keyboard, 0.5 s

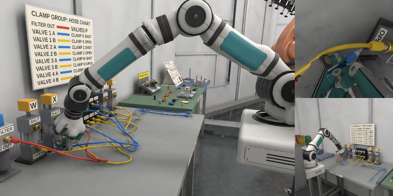R -301 354 756, -35 90 24, -47 -40 79, 15, tips 0 -11 148, -20 6 93, 16 22 147, -6 7 147, 12 4 124. Base. Camera 393, 0 22 98, 100 -1 0

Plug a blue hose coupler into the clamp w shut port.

> d9 r9 s2 x15
